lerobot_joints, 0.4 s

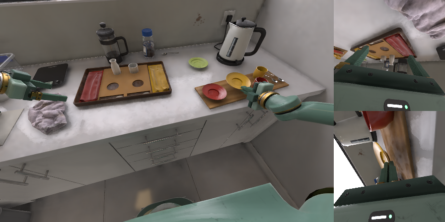R joints 77 90 -100 114 -14 -32 30, 527 -476 54, 92 -5 -39, -39 2 -92, 2. L joints 103 68 -96 92 126 -59 -15, 593 334 131, 44 -47 -77, 73 68 0, 109. Torso joints 276. Base. Head -12 52. Camera 165 -16 453, 60 -13 -79, -21 -98 0
{"right_j1.pos": 76.9, "right_j2.pos": 90.3, "right_j3.pos": -100.4, "right_j4.pos": 113.7, "right_j5.pos": -14.5, "right_j6.pos": -32.3, "right_j7.pos": 30.1, "right_grip.pos": 2, "left_j1.pos": 102.8, "left_j2.pos": 68.2, "left_j3.pos": -96.0, "left_j4.pos": 91.9, "left_j5.pos": 126.0, "left_j6.pos": -59.0, "left_j7.pos": -15.2, "left_grip.pos": 99, "t1.pos": 275.6, "forward.pos": 0.0, "left.pos": 0.0, "turn_left.pos": 0.0, "pan.pos": -12.0, "tilt.pos": 51.9}

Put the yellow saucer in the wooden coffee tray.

{"right_j1.pos": 79.1, "right_j2.pos": 89.2, "right_j3.pos": -97.5, "right_j4.pos": 114.0, "right_j5.pos": -1.0, "right_j6.pos": -31.9, "right_j7.pos": 17.6, "right_grip.pos": 0, "left_j1.pos": 102.8, "left_j2.pos": 68.1, "left_j3.pos": -96.0, "left_j4.pos": 91.9, "left_j5.pos": 126.0, "left_j6.pos": -59.0, "left_j7.pos": -15.2, "left_grip.pos": 99, "t1.pos": 275.6, "forward.pos": -0.2, "left.pos": 0.0, "turn_left.pos": 0.0, "pan.pos": -12.1, "tilt.pos": 51.9}
